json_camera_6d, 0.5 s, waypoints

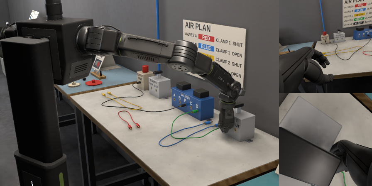R 361 143 1531, -18 48 86, 19 87 -44, 7, tips 11 29 105, 21 49 106, 6 48 106, -8 36 47, -18 35 43. L -446 -68 1956, 54 84 -4, -68 42 -60, 24, tips 13 -21 104, 20 -58 105, 6 -58 105, -8 -34 55, -18 -33 50. Base. Camera 688, -5 -95 -32
{"right": {"position": [0.361, 0.143, 1.531], "rotation": [0.965, -0.089, 0.246, 0.194, 0.875, -0.444], "gripper": 0.007, "thumb": [0.011, 0.029, 0.105], "index": [0.021, 0.049, 0.106], "middle": [0.006, 0.048, 0.106], "ring": [-0.008, 0.036, 0.047], "little": [-0.018, 0.035, 0.043]}, "left": {"position": [-0.446, -0.068, 1.956], "rotation": [0.486, -0.350, -0.801, -0.685, 0.417, -0.598], "gripper": 0.024, "thumb": [0.013, -0.021, 0.104], "index": [0.020, -0.058, 0.105], "middle": [0.006, -0.058, 0.105], "ring": [-0.008, -0.034, 0.055], "little": [-0.018, -0.033, 0.050]}, "base": [0.000, 0.000, 0.000]}

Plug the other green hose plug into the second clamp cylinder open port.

{"right": {"position": [0.359, 0.143, 1.530], "rotation": [0.965, -0.089, 0.248, 0.195, 0.875, -0.443], "gripper": 0.022, "thumb": [0.012, 0.021, 0.105], "index": [0.022, 0.058, 0.106], "middle": [0.005, 0.058, 0.105], "ring": [-0.008, 0.034, 0.054], "little": [-0.018, 0.034, 0.047]}, "left": {"position": [-0.446, -0.068, 1.955], "rotation": [0.486, -0.350, -0.801, -0.684, 0.418, -0.597], "gripper": 0.024, "thumb": [0.013, -0.021, 0.104], "index": [0.020, -0.058, 0.105], "middle": [0.006, -0.058, 0.105], "ring": [-0.008, -0.034, 0.055], "little": [-0.018, -0.033, 0.049]}, "base": [0.000, 0.000, -0.001]}
